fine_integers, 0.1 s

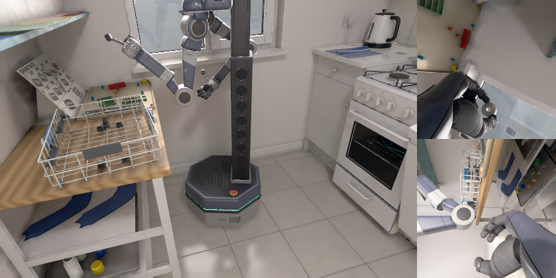R 74 16 863, -34 85 40, 76 50 -41, 35, tips 15 22 124, 24 72 126, 7 72 125, -10 40 66, -22 39 59. L 435 66 1154, 5 -89 45, -58 34 74, 12, tips 16 -28 124, 15 -66 125, 7 -44 66, -10 -42 58, -21 -41 53. Base. Camera -108 1380 1328, 12 -86 -50, -99 -10 -6
7425,1631,86250,-8725,-8020,-6357,3520,1505,2184,12404,2420,7204,12559,663,7204,12501,-981,4003,6585,-2158,3948,5913,43483,6590,115370,10822,-2980,5840,1198,1577,-2814,12388,1538,-6611,12468,686,-4412,6613,-1018,-4211,5847,-2143,-4101,5315,0,0,0

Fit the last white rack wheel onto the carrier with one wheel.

7438,1622,86250,-8727,-8017,-6356,3502,1511,2161,12408,2422,7198,12561,580,7202,12504,-984,4012,6523,-2142,3922,5854,43470,7679,115682,9893,-2195,5766,0,1625,-3235,12296,1592,-6181,12372,685,-4416,6630,-1031,-4210,5842,-2105,-4102,5324,-17,4,0
